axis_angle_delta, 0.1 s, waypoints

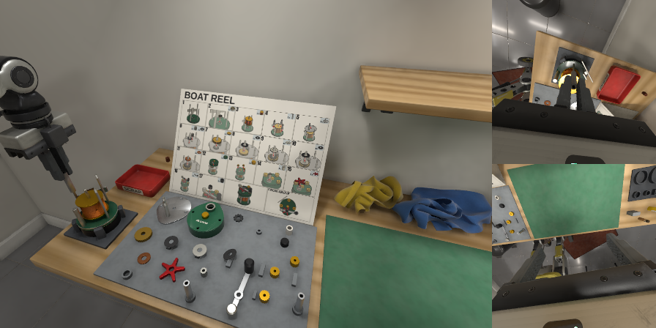R 370 -330 362, 0 0 -100, 0 -100 0, 110. L 443 512 157, 0 0 -100, 100 0 0, 11. Base. Head 13 36. Camera 125 20 481, 79 18 -58, 23 -97 0

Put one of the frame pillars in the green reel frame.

right position: 0.0 0.0 0.0
left position: 0.1 -0.1 -1.7; rotation: -0.14 -0.45 -0.88 0.3; gripper: 0.0
base: 0.0 0.0 0.0
head: -0.2 -0.3
